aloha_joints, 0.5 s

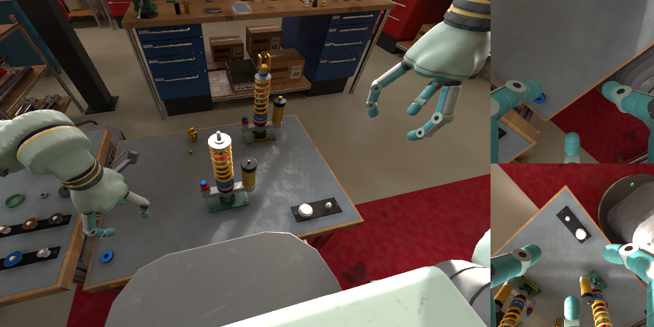R joints 125 72 -89 118 -125 151 60, 335 -374 1131, 0 0 -100, -34 94 0, 73, tips 0 -44 146, 39 22 146, -38 22 146. L joints 100 50 -103 132 -119 98 -49, 372 209 922, 0 -1 -100, -17 -98 1, 71, tips 0 43 147, 38 -22 147, -38 -22 146. Torso joints 331. Base. Head -13 50. Camera 100 -19 1366, 62 -15 -77, -23 -97 0
[1.748, 0.873, -1.796, 2.299, -2.069, 1.706, -0.854, 0.50, 0.000, 0.043, 0.147, 0.038, -0.022, 0.147, -0.038, -0.022, 0.146, 2.180, 1.249, -1.553, 2.057, -2.189, 2.638, 1.040, 0.51, 0.000, -0.044, 0.146, 0.039, 0.022, 0.146, -0.038, 0.022, 0.146, 0.331, 0.000, 0.000, 0.000, -0.231, 0.872]

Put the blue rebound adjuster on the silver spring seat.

[1.559, 1.137, -1.957, 2.240, -2.274, 1.503, -1.037, 0.50, 0.000, 0.044, 0.147, 0.039, -0.022, 0.147, -0.038, -0.022, 0.146, 2.180, 1.247, -1.554, 2.056, -2.190, 2.638, 1.040, 0.51, 0.000, -0.045, 0.146, 0.039, 0.022, 0.146, -0.038, 0.022, 0.146, 0.331, 0.000, 0.000, 0.000, -0.231, 0.872]
